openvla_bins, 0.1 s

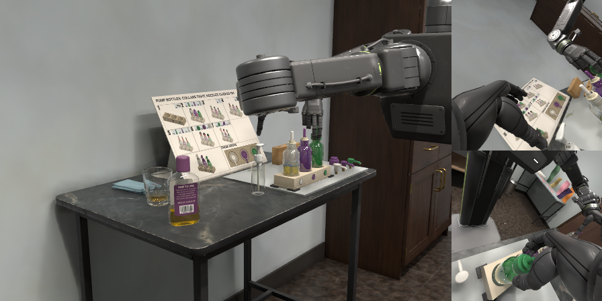R 287 -50 1478, 2 97 22, -19 22 -96, 44, tips 12 11 105, 20 67 105, 5 67 106, -8 34 52, -18 33 47. L 85 -87 1292, -7 62 78, 9 78 -62, 80, tips 13 7 104, 18 -86 105, 3 -85 106, -11 -86 103, -24 -86 87. Base. Camera 397, -1 -98 -20

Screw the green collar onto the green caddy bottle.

129 128 128 131 168 137 140 128 128 128 128 128 128 128 128 128 128 128 129 128 128 128 128 128 128 128 128 128 253 128 128 128 128 128 128 128 128 128 128 128 128 128 128 128 128 128 128
